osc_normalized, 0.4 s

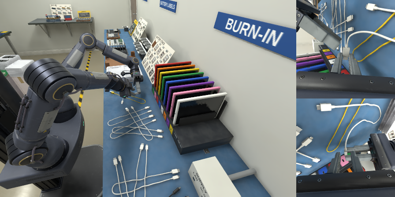R 516 106 86, 58 40 -71, 1 87 50, 24. L 555 128 65, -1 -86 -50, 0 50 -86, 15. Base. Camera 432 -585 607, 20 74 -64, 97 -24 1

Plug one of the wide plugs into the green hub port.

[0.007, 0.003, -0.013, 0.005, 0.006, 0.007, 0.55, -0.001, -0.002, 0.000, 0.000, 0.000, 0.000, 0.77, 0.000, 0.000, 0.000]
